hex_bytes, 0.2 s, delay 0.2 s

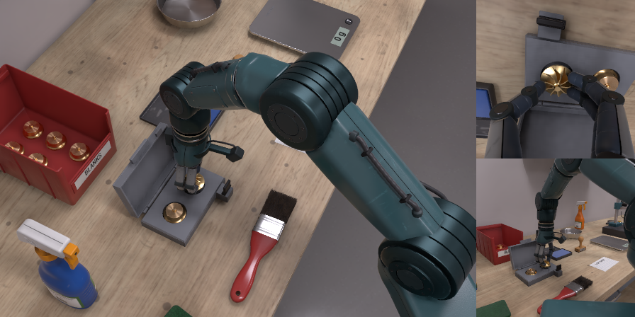R -56 845 527, -1 100 -3, -26 -3 -97, 23, tips 0 -18 122, 10 20 123, -10 19 123. Camera 891, 2 83 56, 100 -3 0

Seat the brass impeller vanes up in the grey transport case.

806800814800800800EBF800800800800800800800800800
